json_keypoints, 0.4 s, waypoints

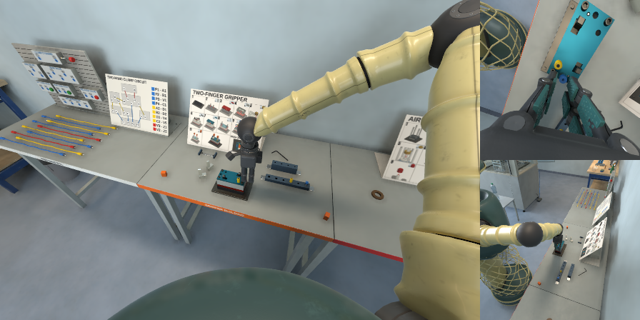R 625 -94 109, 0 0 -100, 97 -23 0, 21. Base. Head -6 45. Camera 131 -9 705, 70 -7 -71, -11 -99 0
{"arm": {"points": [624.6, -94.7, 228.7, 604.9, -89.9, 108.6, 644.7, -99.1, 108.7]}, "base": [0.0, 0.0, 0.000], "head": [-0.106, 0.790]}

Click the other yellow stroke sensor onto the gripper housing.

{"arm": {"points": [624.2, -96.3, 251.4, 604.5, -91.5, 131.4, 644.3, -100.8, 131.4]}}
